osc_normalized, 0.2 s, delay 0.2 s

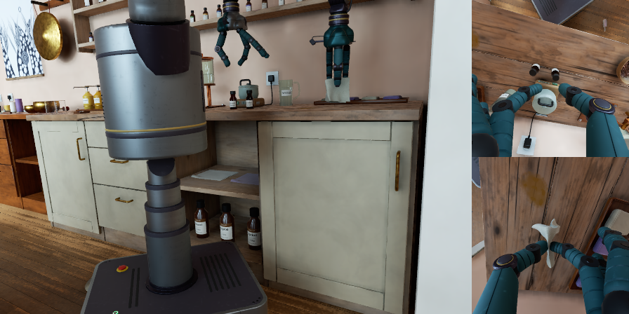R 811 139 1017, 3 8 -100, 51 85 8, 0, tips 0 -19 230, 37 124 232, 0 9 229, -37 125 232. L 422 479 1147, 0 0 -100, -85 53 0, 39, tips 0 35 232, 37 -164 206, 0 -33 235, -37 -164 207. Camera -14 -1203 992, 24 95 -20, 97 -25 -5

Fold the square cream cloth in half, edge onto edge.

[0.000, 0.001, 0.000, 0.000, 0.000, 0.000, 1.00, 0.000, 0.000, 0.000, 0.000, 0.000, 0.000, 0.000, 0.000, 0.000, 0.000, 0.000, 0.000, -0.001, 0.000, 0.000, 0.000, 0.000, 0.000, 0.61, 0.000, 0.000, 0.000, 0.000, 0.000, 0.000, 0.000, 0.000, 0.000, 0.000, 0.000, 0.000]
